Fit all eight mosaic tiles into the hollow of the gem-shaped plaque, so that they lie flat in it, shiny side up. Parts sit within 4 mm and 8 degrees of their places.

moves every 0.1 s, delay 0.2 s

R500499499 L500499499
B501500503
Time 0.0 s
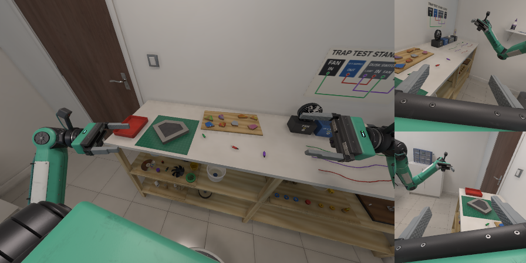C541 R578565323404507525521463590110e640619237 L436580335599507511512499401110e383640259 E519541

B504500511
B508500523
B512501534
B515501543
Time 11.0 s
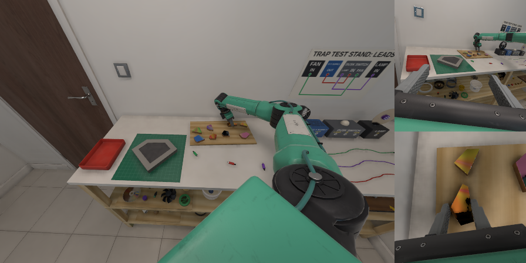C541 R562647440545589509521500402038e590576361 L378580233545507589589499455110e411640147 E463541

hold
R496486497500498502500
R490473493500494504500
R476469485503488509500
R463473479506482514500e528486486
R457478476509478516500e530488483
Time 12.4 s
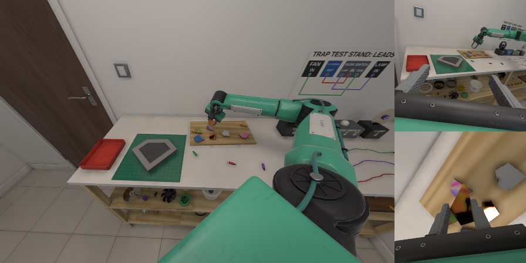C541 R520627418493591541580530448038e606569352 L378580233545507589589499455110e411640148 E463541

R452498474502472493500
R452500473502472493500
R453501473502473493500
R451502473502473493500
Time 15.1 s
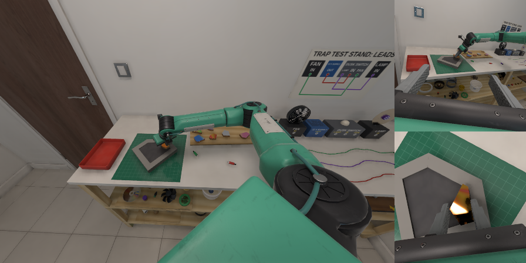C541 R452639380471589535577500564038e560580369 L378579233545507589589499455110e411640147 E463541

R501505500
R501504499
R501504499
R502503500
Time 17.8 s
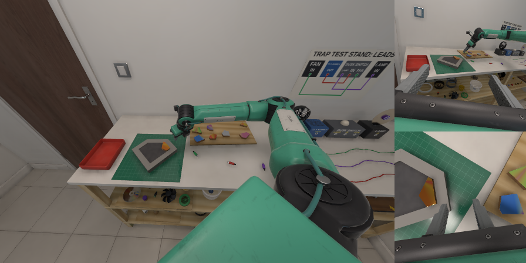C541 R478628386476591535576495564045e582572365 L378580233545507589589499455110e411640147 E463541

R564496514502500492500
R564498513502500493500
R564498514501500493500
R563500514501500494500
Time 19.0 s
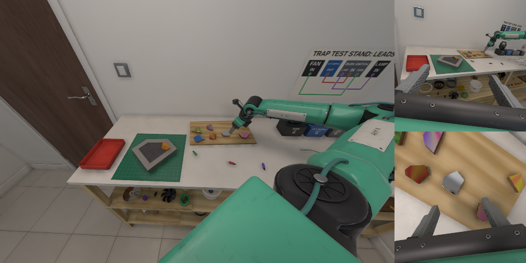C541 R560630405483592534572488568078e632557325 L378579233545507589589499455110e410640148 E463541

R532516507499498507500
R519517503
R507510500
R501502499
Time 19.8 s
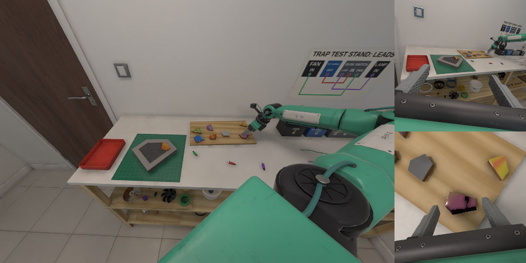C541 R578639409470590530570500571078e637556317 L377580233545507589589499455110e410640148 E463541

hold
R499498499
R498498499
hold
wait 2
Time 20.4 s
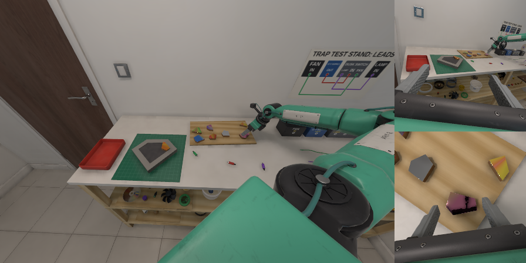C541 R577639410470590530570500571078e637556317 L377580233545507589589499455110e410640148 E463541

R498505499
R496511500
R496513501
R497512501
R498509500500499500500
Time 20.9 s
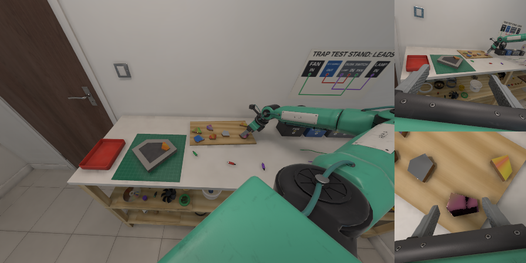C541 R576642410470590530570500571078e636557318 L377580233545507589589499455110e410640148 E463541

R500506499
R501503498
hold
R500499499
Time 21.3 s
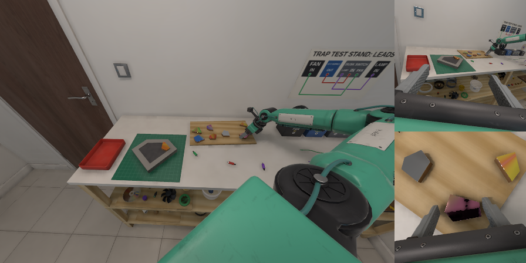C541 R576646410470591530570500572078e635557321 L377580233545507589589499455110e411640147 E463541

R500499500500500500475
hold
R500498499
hold
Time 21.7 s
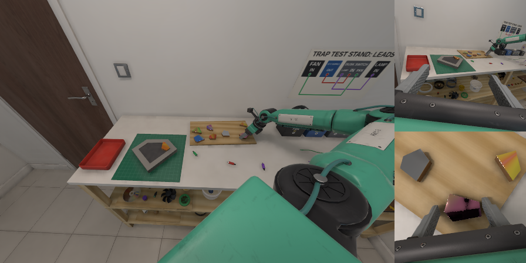C541 R576647410470591530570500572068e635557321 L377580233545507589589499455110e410640148 E463541

hold
hold
R495486498
R488473496501499498500
R472470492501497493500
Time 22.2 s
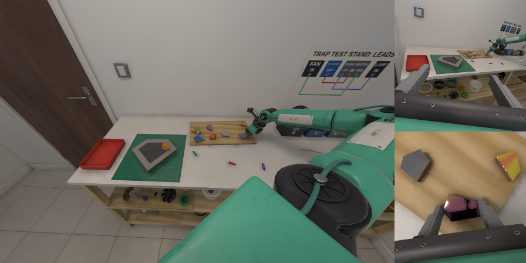C541 R576647410470591530570500572064e635557321 L377580233545507589589499455110e410640148 E463541

R456473490502496489500
R447477489504495486500
R445481488505495485500
R445485488506494486500
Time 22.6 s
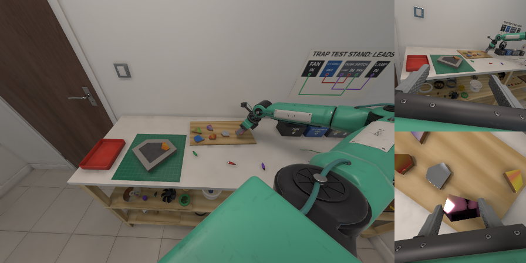C541 R564635408477592531567492574064e634557323 L377580233545507589589499455110e410640148 E463541

R444487487506493488500
R442490487504491493500
R440492487502489497500e467509535
R440494487501488499500e466506532
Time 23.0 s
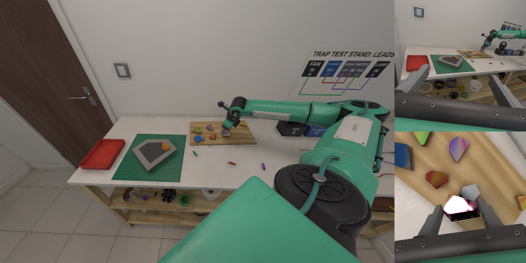C541 R540628402494592538556472578064e623561337 L378580233545507589589499455110e411640148 E463541

R439495486501487500500e462507531
R439498486500487501500e461506529
R439498486500488501500
R439499486499488502500
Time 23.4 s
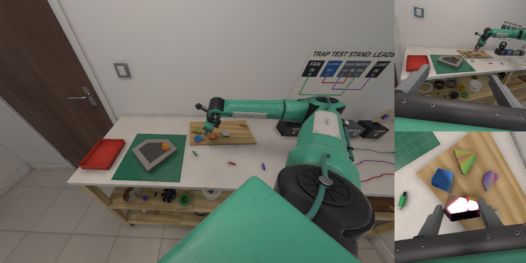C541 R513626396490592539540468586064e608565352 L378580233545507589589499455110e411640147 E463541

R438501486498487503500
R439503487495486506500
R439506487490486508500e460507515
R440509487487487510500
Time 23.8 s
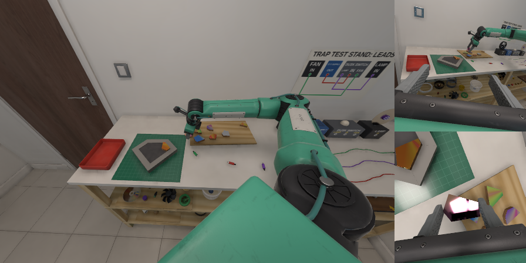C541 R485626390481592534523471593064e588568363 L378580233545507589589499455110e411640147 E463541

R441510487486488510500
R446512488488490509500
R453513490491492507500
R468516492495494504500
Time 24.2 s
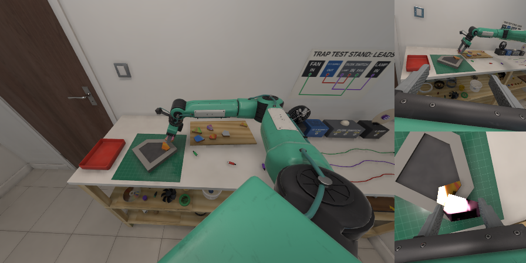C541 R458630384464593511506490599064e570573368 L378580233545507589589499455110e411640147 E463541

R481515495498497502500
R493509498
R500502500500500501500
hold
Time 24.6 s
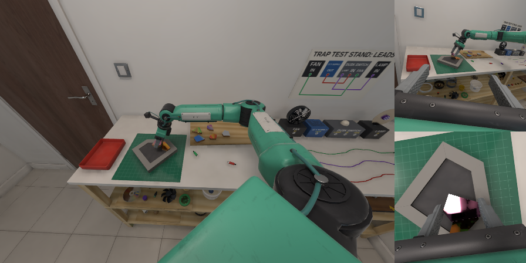C541 R442637381458591499497500600064e558579369 L378580233545507589589499455110e411640147 E463541

hold
hold
hold
R502500500
hold
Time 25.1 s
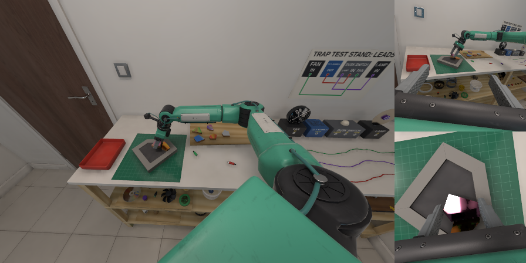C541 R442638381457590499497500600064e558579369 L378580233545507589589499455110e411640147 E463541

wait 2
R502499499
R502500499
R502502499
R502504499
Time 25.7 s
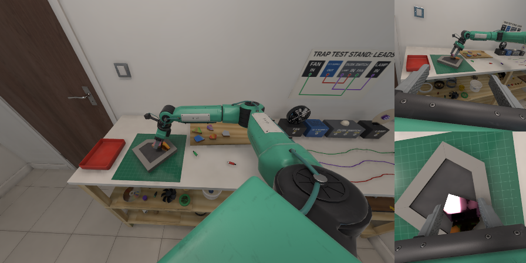C541 R442638381457590499497500600064e558579369 L378580233545507589589499455110e411640147 E463541

R501504500
R501504500
R501504499
R501504499
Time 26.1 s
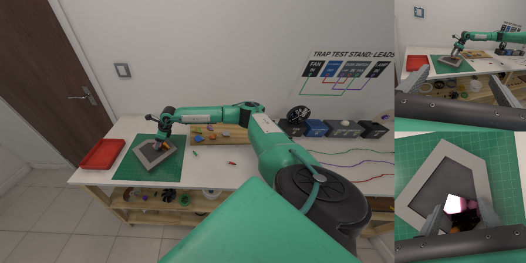C541 R443639381457590499497500600064e558580369 L378580233545507589589499455110e411640147 E463541

R501504499
R501504499
R501503500
R501501501
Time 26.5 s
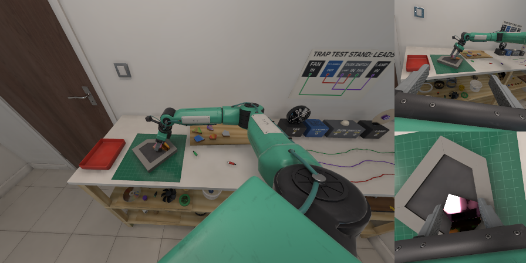C541 R443642381457590499497500600064e558581369 L378580233545507589589499455110e411640147 E463541

R502501501
R501501500
R501501500
hold
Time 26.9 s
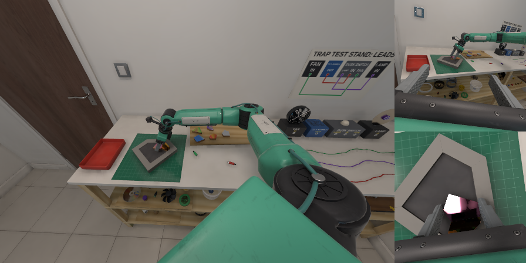C541 R443643381457590499497500600064e558582368 L378580233545507589589499455110e411640147 E463541

hold
R501499500500500500514
R501499500500500500507
hold
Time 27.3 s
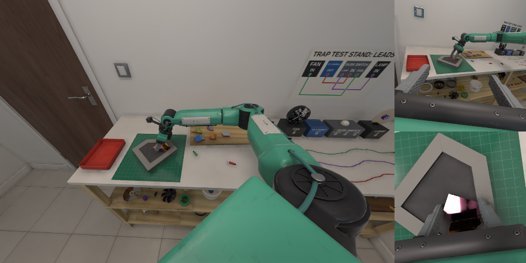C541 R443644381457590499497500600064e558582369 L378580233545507589589499455110e411640147 E463541

hold
hold
hold
R501491499
R502483499e501490502
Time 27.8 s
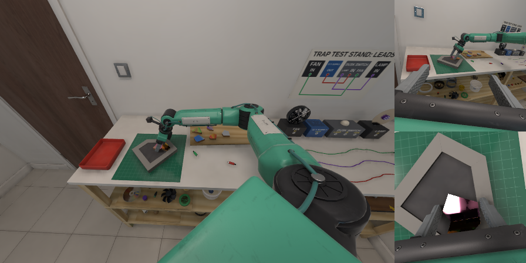C541 R443644381457590499497500600071e558582368 L378580233545507589589499455110e411640147 E463541

R508477501501500500500
R517474504503502498500
R534476510509504495500
R550479514514507492500
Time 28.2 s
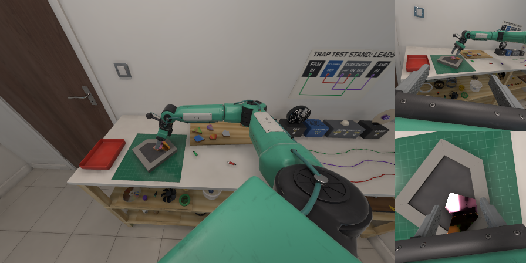C541 R445636382458591500498499600071e560578369 L378580233545507589589499455110e411640147 E463541

R557483516517509490500
R558487516518509488496
R559491517513508490500
R561494518507508493500e540489486
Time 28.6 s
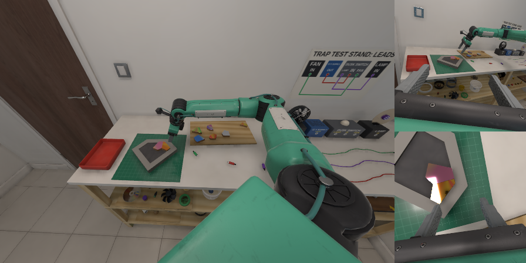C541 R466627388470592525507476597071e573571368 L378580233545507589589499455110e411640147 E463541

R562497518504508495500
R562499517502508496500
R560501517500507497500
R560501518499507498500
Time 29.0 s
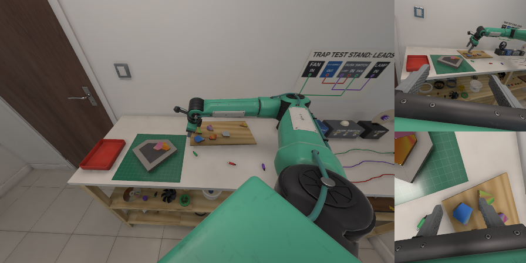C541 R493626397483591538516465592067e591567361 L378580233545507589589499455110e411640147 E463541

R558504517496505503500
R555507515491503508500
R552510514487501513500
R548512514486500516500
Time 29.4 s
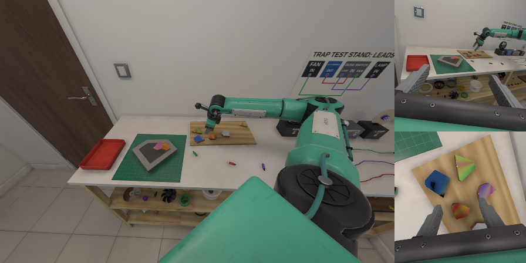C541 R519628405485593534524470592067e610565350 L378580233545507589589499455110e411640147 E463541

R545513513488500515500
R541515511491500513500
R528517507495500508500
R516517504498501504500
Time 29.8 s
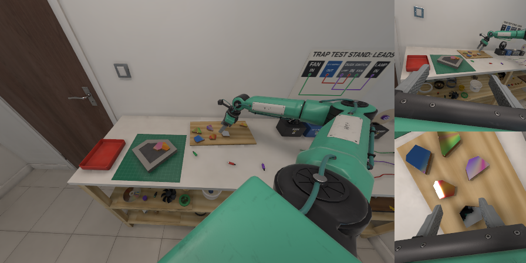C541 R539634411464592516529495596067e622562339 L378580233545507589589499455110e411640147 E463541

R506510501
R501502499
hold
hold
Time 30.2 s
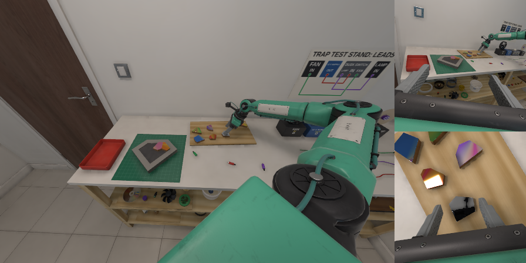C541 R546640413459590513529500596067e624562337 L378580233545507589589499455110e411640147 E463541

hold
R500499499
R499499499
hold
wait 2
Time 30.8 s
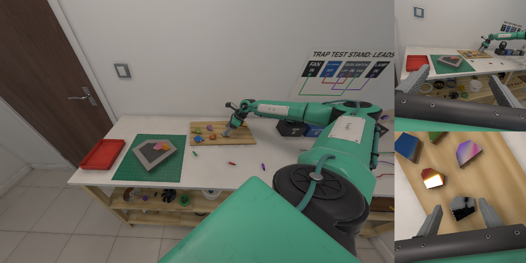C541 R546640413459590513530500596067e624562337 L378580233545507589589499455110e411640147 E463541

R497504499500499500500
R495510500
R496513500
R498512499
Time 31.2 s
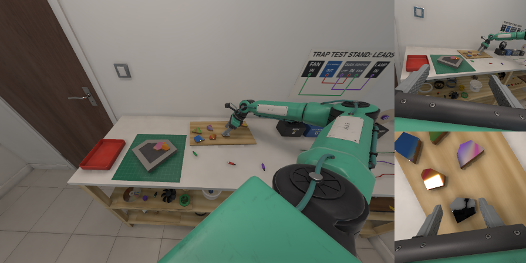C541 R544641413459590513529500596067e623562337 L378580233545507589589499455110e411640148 E463541

R499509499
R500506499
R500503499
hold
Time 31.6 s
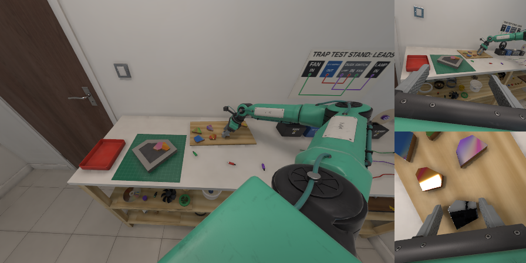C541 R544647413459590512529500596067e621563339 L378580233545507589589499455110e411640147 E463541

hold
R501499499500500500475
hold
R500498499
hold
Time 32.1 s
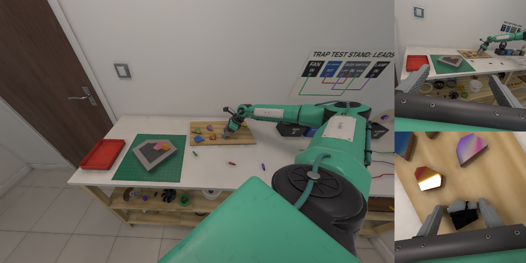C541 R544648413459590512529500596058e621564340 L378580233545507589589499455110e411640147 E463541

hold
R500499499
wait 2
R497486497501501499500
R491472495501502498500
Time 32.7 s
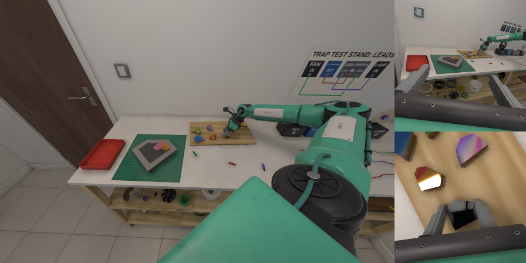C541 R544647413459590512529500596052e621564339 L378580233545507589589499455110e411640147 E463541

R477469488504505493500
R463472482507508489500
R455476478509511487500
R453480478510512488500e476505525
